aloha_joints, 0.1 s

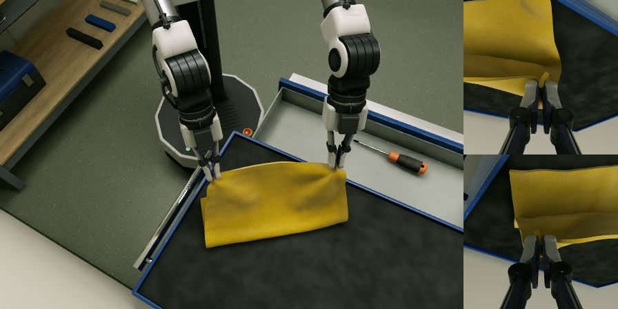R joints 130 -17 67 7 -37 12, 753 -97 1101, 43 0 -90, 3 100 1, 3. L joints 120 -6 49 11 -47 -19, 807 154 1102, 41 -13 -90, 32 95 0, 4. Torso joints 700. Camera 1087 -117 1766, -47 9 -88, 28 96 -5
[2.101, -0.108, 0.853, 0.200, -0.816, -0.326, 0.04, 2.267, -0.290, 1.164, 0.115, -0.647, 0.217, 0.04, 0.700]

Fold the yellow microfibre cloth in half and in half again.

[2.121, -0.086, 0.759, 0.245, -0.924, -0.454, 0.00, 2.332, -0.278, 1.144, 0.163, -0.725, 0.212, 0.00, 0.700]
